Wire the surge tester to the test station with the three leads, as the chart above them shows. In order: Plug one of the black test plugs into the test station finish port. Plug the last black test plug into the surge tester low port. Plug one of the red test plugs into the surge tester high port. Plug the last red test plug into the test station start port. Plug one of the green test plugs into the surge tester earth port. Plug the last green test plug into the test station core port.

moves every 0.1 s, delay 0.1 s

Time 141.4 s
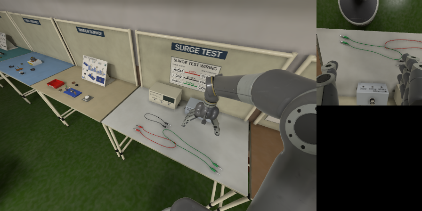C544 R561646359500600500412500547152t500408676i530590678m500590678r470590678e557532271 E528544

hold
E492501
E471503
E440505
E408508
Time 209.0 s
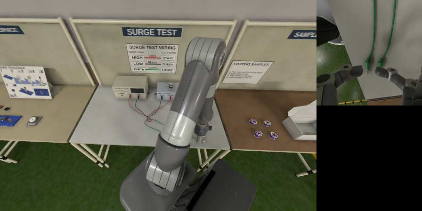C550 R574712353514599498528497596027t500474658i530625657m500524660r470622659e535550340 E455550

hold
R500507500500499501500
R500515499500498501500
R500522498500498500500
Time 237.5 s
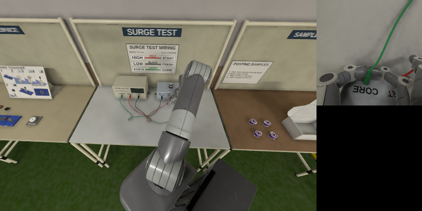C550 R548717448497599517401499489003t500483657i530601672m500509661r470603673e541583363 E455550

Rr500496502
Ri500495503
Rt500512494i500497501m500479486
R500497505t500505502i500506497m500489496r500505497
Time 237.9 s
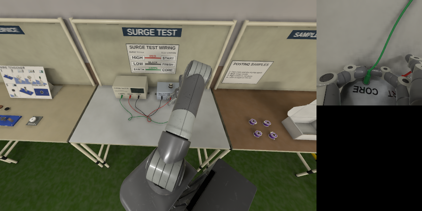C550 R548717448497598517401499489003t500483657i530595676m500509661r470600674e541583363 E455550

R499496500t500486514i500517491m500514511r500515490
R499492497t500471517i500523486m500528513r500520486
R500487493t500470513i500519487m500537513r500517488
R501478482t500481505i500514489m500525506r500511492
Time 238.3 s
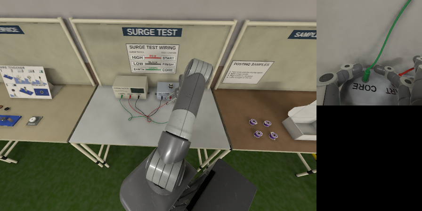C550 R548713445498598518401500488050t500461673i530617663m500534675r470619662e541578360 E455550

R500471471499501500500r500506495
R499467463499502500500m500503500
R498465459498504500500t500500499
R498465456496505500500
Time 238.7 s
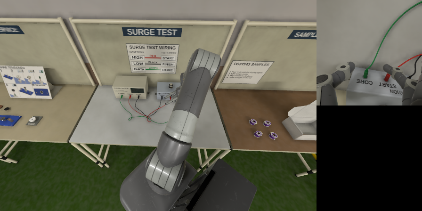C550 R548699430499598517400500492070t500452674i530624657m500546677r470624657e540561349 E455550

R498466455495506500500
R498471460495507500500
R497477468495507500500
R497485478496505500500
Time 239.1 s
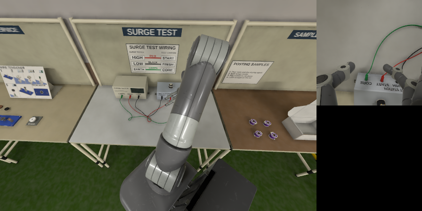C550 R547686413501599512400500501071t500452674i530625657m500546677r470624657e535547336 E455550

R498491488497503501500
R499496494
hold
hold
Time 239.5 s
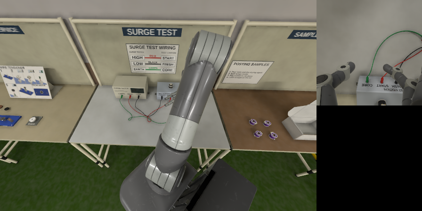C550 R547684409500600510400500504071t500452674i530625657m500546677r470624657e534545334 E455550

hold
hold
hold
hold
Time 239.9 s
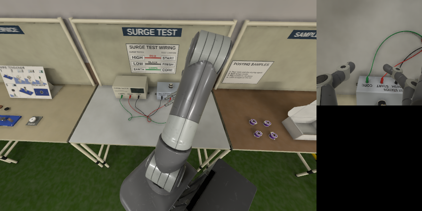C550 R547684409500600509400500504071t500452674i530625657m500546677r470624657e534545334 E455550

hold
hold
hold
hold
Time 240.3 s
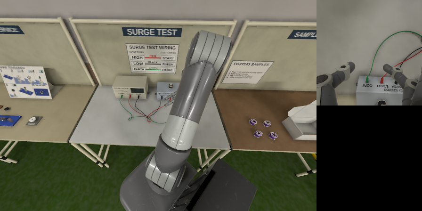C550 R547684410500600509400500504071t500452674i530625657m500546677r470624657e534545334 E455550

done
